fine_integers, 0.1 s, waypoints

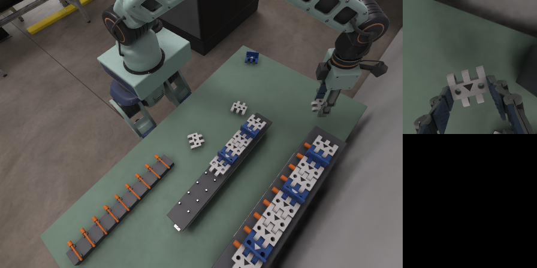R 587 258 124, 9 6 -99, 58 -82 0, 55. Base. Camera 598 -273 708, -36 30 -88, 74 66 -8
58663,25848,12365,-29626,-9436,-1572,5475,0,0,0

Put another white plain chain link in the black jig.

55385,24807,12662,-29214,-10505,-1414,4401,-33,-67,-3
